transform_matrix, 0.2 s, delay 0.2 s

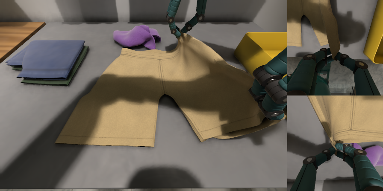R 558 -111 862, 9 0 -100, 1 100 0, 0, tips 0 -8 144, 12 8 146, -12 8 145. L 270 -175 897, 0 0 -100, 0 -100 0, 0, tips 0 7 143, 12 -8 145, -12 -9 145. Base. Head 0 52. Camera 183 0 1025, 62 0 -79, 0 -100 0
right matrix: -0.996 0.008 0.086 0.558 0.008 1.000 -0.004 -0.111 -0.086 -0.003 -0.996 0.862; gripper: 0.000; thumb: 0.000 -0.008 0.144; index: 0.012 0.008 0.146; middle: -0.012 0.008 0.145
left matrix: 1.000 -0.003 0.001 0.270 -0.003 -1.000 -0.005 -0.175 0.001 0.005 -1.000 0.897; gripper: 0.000; thumb: 0.000 0.007 0.143; index: 0.012 -0.008 0.145; middle: -0.012 -0.009 0.145
base: 0.000 0.000 0.000
head: 0.000 0.907

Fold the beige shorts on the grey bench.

right matrix: -0.996 0.002 0.086 0.558 0.003 1.000 0.002 -0.087 -0.086 0.002 -0.996 0.872; thumb: 0.000 -0.002 0.141; index: 0.012 0.003 0.144; middle: -0.012 0.004 0.143
left matrix: 1.000 -0.003 0.005 0.270 -0.003 -0.999 -0.033 -0.128 0.005 0.033 -0.999 0.921; thumb: 0.000 0.003 0.141; index: 0.012 -0.005 0.144; middle: -0.012 -0.004 0.144
